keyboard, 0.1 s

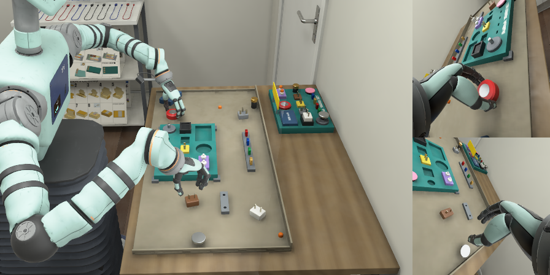R -48 725 784, 0 100 0, 85 0 53, 40, tips 12 13 104, 18 65 105, 4 65 105. L -129 841 1311, 0 100 0, -72 0 70, 47, tips 13 -6 105, 17 -67 105, 3 -65 105. Base. Camera 1670, -1 59 81, 100 1 0

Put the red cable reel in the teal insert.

R> x1 L> x14 thumb 0 -14 -1 index 0 9 0
